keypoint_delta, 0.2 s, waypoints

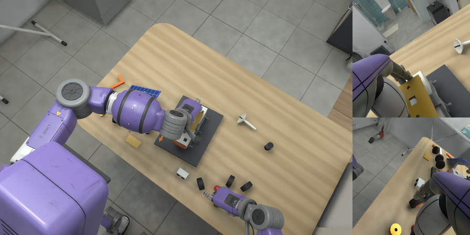R 153 981 41, -1 100 -1, -82 0 58, 70, tips 15 -12 123, 15 103 125, 6 43 75, -10 40 66. L 58 931 330, 0 100 0, -49 0 -87, 84, tips 15 0 125, 24 -99 126, 6 -98 125, -10 -42 56. Base. Camera 1058, 0 94 34, 100 0 0

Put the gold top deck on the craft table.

R497497511486501505514501496t500513501i500491501m500500500r500501500 L497490505511499511496499485t500484501i500504501m500509500r500500501 B500500500
